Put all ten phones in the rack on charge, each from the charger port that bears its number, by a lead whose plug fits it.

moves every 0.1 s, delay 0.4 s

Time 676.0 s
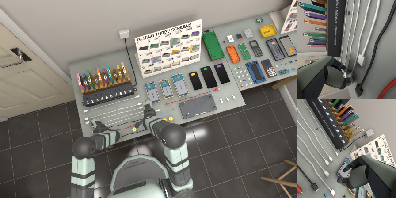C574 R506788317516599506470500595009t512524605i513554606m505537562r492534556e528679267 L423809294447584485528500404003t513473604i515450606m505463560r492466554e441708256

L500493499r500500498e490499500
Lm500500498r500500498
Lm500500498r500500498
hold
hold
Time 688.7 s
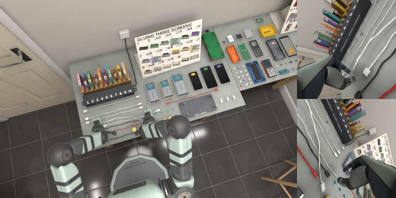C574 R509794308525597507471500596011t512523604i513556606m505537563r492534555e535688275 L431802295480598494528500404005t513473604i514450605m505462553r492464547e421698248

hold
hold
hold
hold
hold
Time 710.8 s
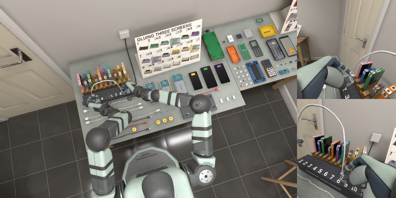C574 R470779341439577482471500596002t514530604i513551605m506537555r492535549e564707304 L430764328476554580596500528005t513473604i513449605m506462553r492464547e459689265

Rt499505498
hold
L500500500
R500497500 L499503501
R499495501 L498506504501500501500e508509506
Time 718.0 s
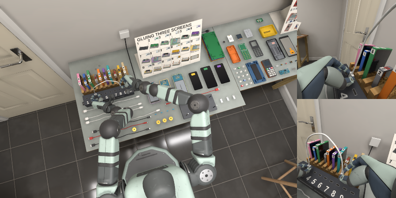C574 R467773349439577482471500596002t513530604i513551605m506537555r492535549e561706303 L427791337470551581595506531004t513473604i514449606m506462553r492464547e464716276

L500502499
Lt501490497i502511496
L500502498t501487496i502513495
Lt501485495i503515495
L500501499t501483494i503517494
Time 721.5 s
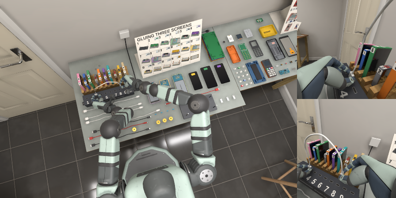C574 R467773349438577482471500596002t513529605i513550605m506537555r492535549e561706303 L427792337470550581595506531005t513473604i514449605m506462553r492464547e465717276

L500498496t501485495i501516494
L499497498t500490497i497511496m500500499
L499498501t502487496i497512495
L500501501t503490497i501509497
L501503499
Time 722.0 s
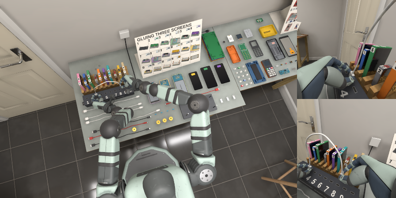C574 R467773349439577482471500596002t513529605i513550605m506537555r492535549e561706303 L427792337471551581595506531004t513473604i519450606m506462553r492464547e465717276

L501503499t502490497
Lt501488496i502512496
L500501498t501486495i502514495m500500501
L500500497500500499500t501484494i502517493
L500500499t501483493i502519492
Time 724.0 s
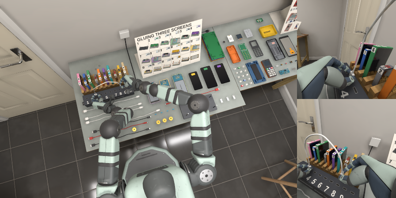C574 R467773349439577482471500596002t513529605i513550605m506537555r492535549e561706303 L427792337470550581595506531004t514472604i515450606m506462553r492464547e464717276

hold
L501502499
L500501499
L499500500
hold
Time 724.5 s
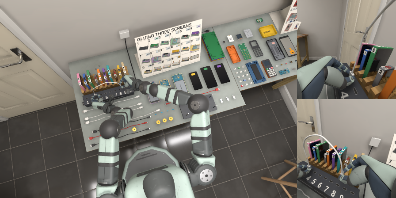C574 R467773349439577482471500596002t513529605i513550605m506537555r492535549e561706303 L426792337470550581595506531004t515472604i513450605m506462553r492464547e464717276

L500500500
hold
hold
L500501499
L500500500
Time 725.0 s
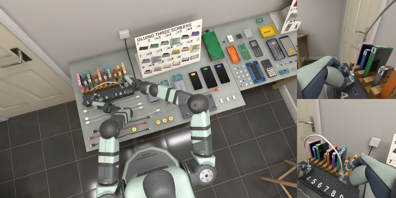C574 R467773349439577482471500596002t513529605i513550605m506537555r492535549e561706303 L426792337470550581595506531003t515472604i513450605m506462553r492464547e464717276

L500499500
hold
L501500499t500481493
L500501499t499486495i502515494
L500502499t500484494i503517493
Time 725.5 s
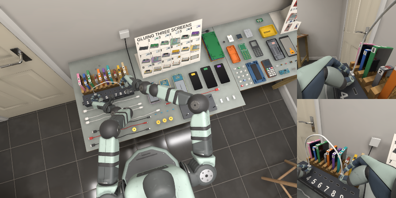C574 R467773349439577482471500596002t513529605i513550605m506537555r492535549e561706303 L426792337470550581595506531003t515472604i513450605m506462553r492464547e464717276

L500502499t500482493i504519492
L500501500t500480492i504521491
L500499500
hold
L500501498t502480492i502520491
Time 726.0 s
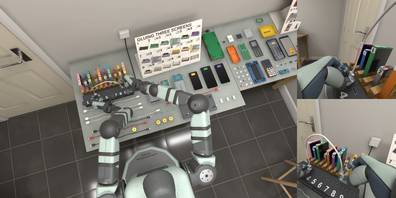C574 R467773349439577482471500596002t513529605i513550605m506537555r492535549e561706303 L427792337471550581595506531004t514472604i516450606m506462553r492464547e464717276

hold
hold
hold
hold
hold
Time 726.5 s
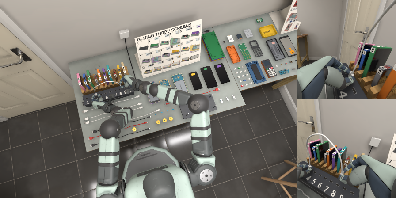C574 R467773349439577482471500596002t513529605i513550605m506537555r492535549e561706303 L427792337470550581595506531004t513472604i515450605m506462553r492464547e465717276

hold
L499499499
L500499500
Lt503481493i502519492
L500498498t502487496i500513495m500500499
L500498497t502491497i500509497
L501499498t502490497
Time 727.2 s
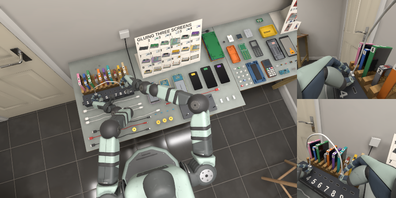C574 R467773349439577482471500596002t513529605i513550605m506537555r492535549e561706303 L427792337470551581595506531004t513472604i515450605m506462553r492464547e464717276

L501499498t502491497
L500498498
hold
L499500499
hold
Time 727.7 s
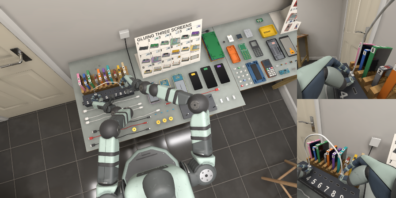C574 R467773349439577482471500596002t513529605i513550605m506537555r492535549e561706303 L427792337470551581595506531004t513473604i513449605m506462552r492464547e465717276

L500501499
L500502499
L500503499
L501502499t501490497i502511496m500500501
L501501499t500488496i502513495
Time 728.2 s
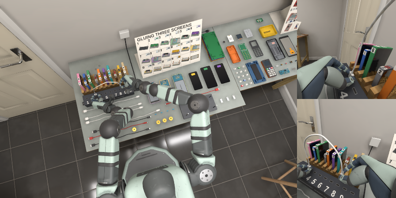C574 R467773349439577482471500596002t513529605i513550605m506537555r492535549e561706303 L427792337470550581595506531004t513473604i513449605m506462552r492464547e464717276

L500499501t500486495i502515494
Lt501483494i503517493
Rt500506498 L501499501t501481493i503519492
L502499500t501484495i503517494
L502499500t502482493i504519492
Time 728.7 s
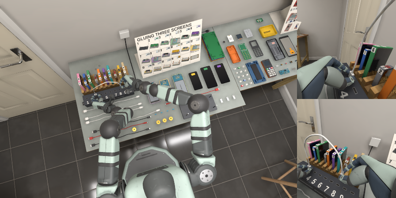C574 R467773349439577482471500596002t513529605i513550605m506537555r492535549e561706303 L427792337470550581595506531004t514473604i513449605m506462553r492464547e464717276

L501498500t503481492i504521491
L502497499t503482493i503520491
L502498499t502487496i501516494
L500499499t503485495i501518493
L498501499t503488496i500514495m500500499
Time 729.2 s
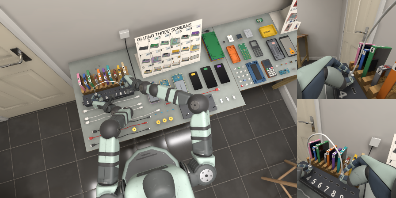C574 R467773349439577482471500596001t512530604i513551605m506537555r492535549e561706303 L427792338470551581595506531003t513472604i514449605m506462553r492464547e465717276

L499503498t504488496i502513495
L500503499t504486495i503515494
L500503499t503484494i503517493
L501502499t502482493i503519492
L503500498t501481493i503521492
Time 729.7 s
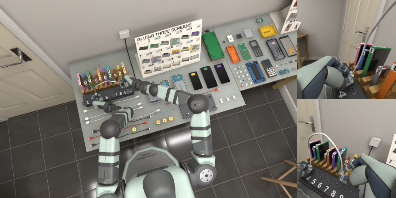C574 R467773349439577482471500596001t512530604i513551605m506537555r492535549e561706303 L427791338470550581595506531004t512472604i513449605m506462553r492464547e465717276

L502500498
L500501498t502481493i504521491
hold
L499501499
hold
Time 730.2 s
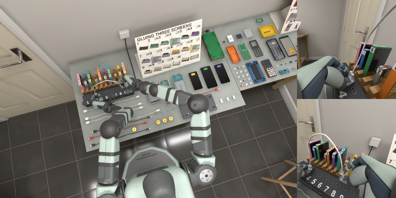C574 R467773349439577482471500596001t512530604i513551605m506537555r492535549e561706303 L427792338470550581595506531003t514472604i513449605m506462552r492464547e465718276

hold
L502500498
L503499497
L502499497
L501498497
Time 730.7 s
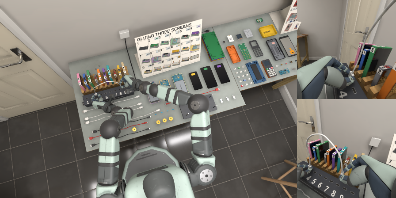C574 R467773349439577482471500596001t512530604i513551605m506537555r492535549e561706303 L427792338470550581595506531004t513472604i513450605m506462552r492464547e465718276

L500499499
hold
L500500499i503519492
L501501498t502487496i502513495
L500502498t502492498i501509497
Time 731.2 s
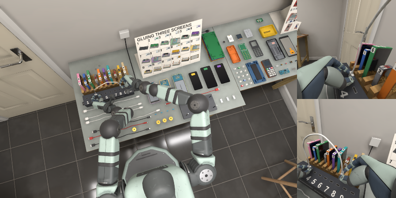C574 R467773349439577482471500596001t512530604i513551605m506537555r492535549e561706303 L427792337470551581595506531004t513472604i513450605m506462552r492464547e465717276

Li500510497
L500501499t502489496i502512496
L500500499t501486495i502514495m500500501
L499499499t502484495i503517494
Lt502483494i503519493
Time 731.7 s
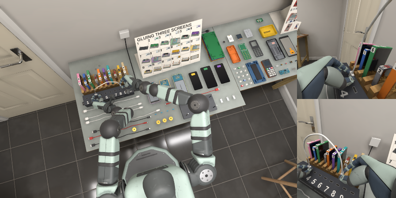C574 R467773349439577482471500596001t512530604i513551605m506537555r492535549e561706303 L427792337470550581595506531004t513473604i513449605m506462552r492464547e465717276

L498498499t501482493i503519492
L498497499t500488496i501513495
Lt500492498i501509497
hold
Lt501491497
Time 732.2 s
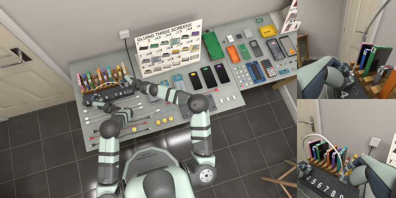C574 R467773349439577482471500596001t512530604i513551605m506537555r492535549e561706303 L427792337470551581595506531004t514472604i514449606m506462553r492464547e464717276

hold
hold
Rt501505498i500495498
hold
hold
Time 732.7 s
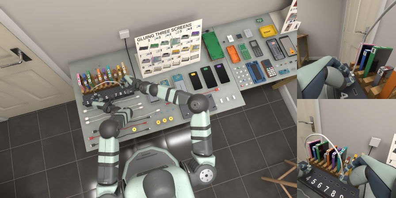C574 R467773349439577482471500596001t512530604i513551605m506537555r492535549e561706303 L426791337471551581595506531005t514473604i513449606m506462553r492464547e464716276

L500499498
hold
L500500498
hold
hold
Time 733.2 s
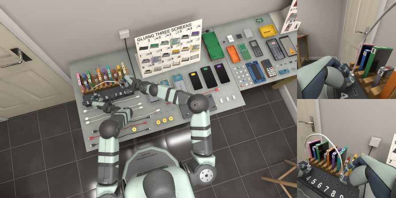C574 R467773349439577482471500596002t513530604i513550605m506537555r492535549e561706303 L426791337470551581595506531005t514473604i513449606m506462553r492464547e464716276

hold
hold
Lt499491498
hold
hold
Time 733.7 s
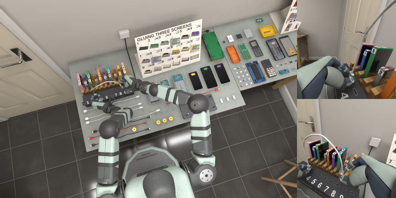C574 R467773349439577482471500596002t513530604i513550605m506537555r492535549e561706303 L426791337470551581595506531005t514473604i513449606m506462553r492464547e464716276

hold
hold
hold
hold
L499501499
L499502499
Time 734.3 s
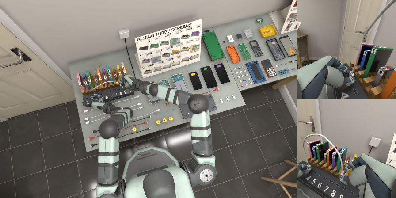C574 R467773349439577482471500596002t513530604i513550605m506537555r492535549e561706303 L426791337470551581595506531005t514473605i513449606m506462553r492464547e464716276

Lt499490497i502510497
L500502498t499487496i502512496
L499503499t499485495i502515495
Lt500483494i503516494
L499502499t500481493i504518492
L500503498t500479492i504520491
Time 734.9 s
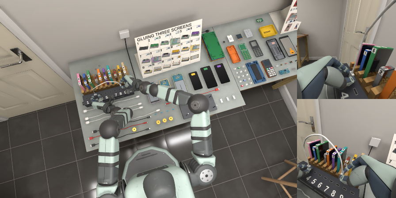C574 R467773349438577482471500596002t513530604i513550605m506537555r492535549e561706303 L426792337470550581595506531005t514473604i513450606m506462553r492464547e464717276

hold
Lt499479492
L499502499t501479492i504518492
hold
hold
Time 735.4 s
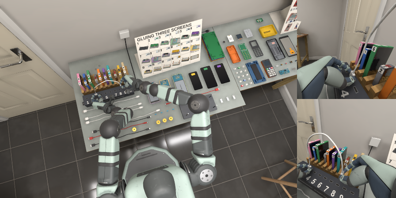C574 R467773349438577482471500596002t513530604i513550605m506537555r492535549e561706303 L426792337470550581595506531004t514473604i513451605m506462553r492464547e464718276

hold
hold
L499503499
L499504499
hold
L500504498
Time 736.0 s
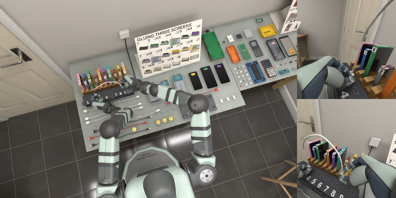C574 R467773349438577482471500596002t513530604i513550605m506537555r492535549e561706303 L426792337470550581595506531004t514473604i513451605m506462553r492464547e464718276

hold
L500505499
hold
Lt498480492i503519492
hold
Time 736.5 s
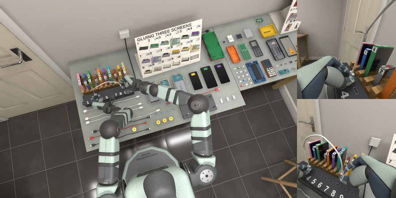C574 R467773349438577482471500596002t513530604i513550605m506537555r492535549e561706303 L426793337470550581595506531004t515473604i514450605m506462553r492464547e464718276

L500505499
hold
hold
Lt499477490i502522489
L499505498t501467482i504532480
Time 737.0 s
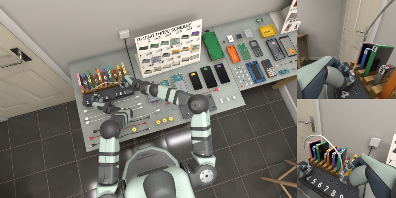C574 R467773349438577482471500596002t513530604i513550605m506537555r492535549e561706303 L426793337470550581595506531004t515473604i516450605m506462553r492464547e464719277

L500506499t502465481i506534479
L500507499
Lt501466481i507534479
hold
L500507499
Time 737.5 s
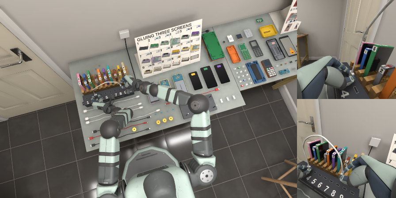C574 R467773349438577482471500596002t513530604i513550605m506537555r492535549e561706303 L426793337470550581595506531003t515472604i513450605m506462553r492464547e464719277

hold
hold
L500506499
hold
L500505499
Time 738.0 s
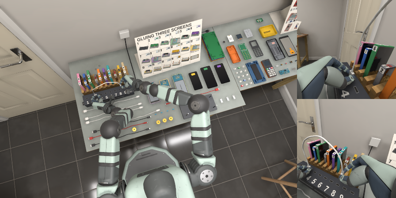C574 R467773349438577482471500596002t513530604i513550605m506537555r492535549e561706304 L426793337470550582595506531003t516471604i514450605m506462553r492464547e464719277

L500506499
hold
hold
L500502499t498469483i506532480
L500503499t497473487i505528485
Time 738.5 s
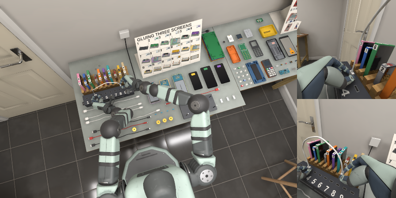C574 R467773349438577482471500596002t513530604i513550605m506537555r492535549e561706303 L426794337470550581595506531003t516471604i514450605m506462553r492464547e464720277

Lt497476489i504525487
Lt498478491i504523489
L500503498t497480492i503521490
L500502499t497481492i503520491
L500501499t497482493i503519492
L500500499t497483493i502518492
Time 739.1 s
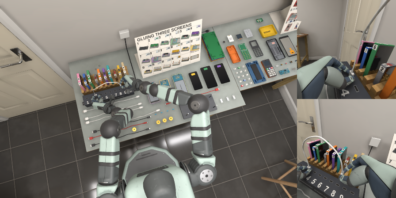C574 R467773349438577482471500596002t513530604i513550605m506537555r492535549e561706303 L426794337470550581595506531003t514472604i514450605m506462553r492464547e464720277

Lt498483494
Li503518493
Lt498484494
Li503517493
hold
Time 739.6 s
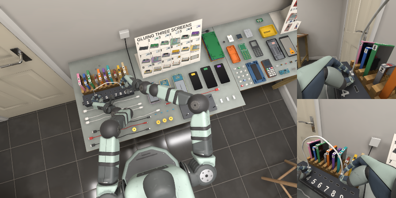C574 R467773349439577482471500596002t513530604i513550605m506537555r492535549e561706303 L426794337470550581595506531004t513472604i513450605m506462553r492464547e464719277

hold
hold
L500499499500500500500
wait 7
Lt500489497i502512496
Lt500497499i501504499
Lt500501500i500499500
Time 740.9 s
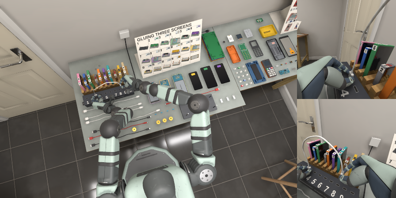C574 R467773349439577482471500596002t513530604i513550605m506537555r492535549e561706303 L426794337470550581595506531004t512473604i513450605m506462553r492464547e464719277

L500499499
hold
Lt500501500i500499500
Lt499503500i499497500
Lt499505500i499496500
Lt500503500m500500501r500501501
Li500498500m500500503r500501504
Lm500501503r500500505
Lm500501506r500500506
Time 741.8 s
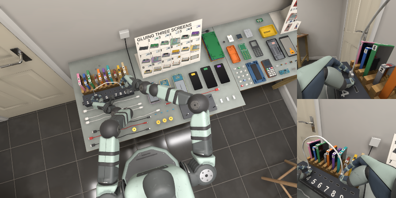C574 R467773349439577482471500596002t513530604i513550605m506537555r492535549e561706303 L426794337470550581595506531009t512476604i513446606m506462553r492464547e464719277

Lr500501505
hold
Lm499500502
L500499498m499500502
R500497499 L501498494
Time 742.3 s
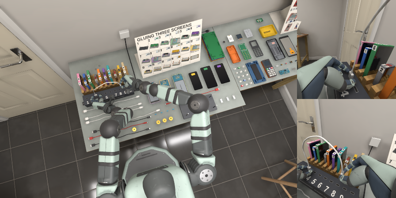C574 R467773349439577482471500596002t513530604i513550605m506537555r492535549e561706303 L426794337470550581595506531012t512478604i512443606m506464558r492465553e464719277

R499494499t500504499 L502496489m500500502
R498490500 L503492485r500500501
R497485500 L504487482
R495478501 L506483477
R494474502 L506482474
R493476502 L505484476e505481494
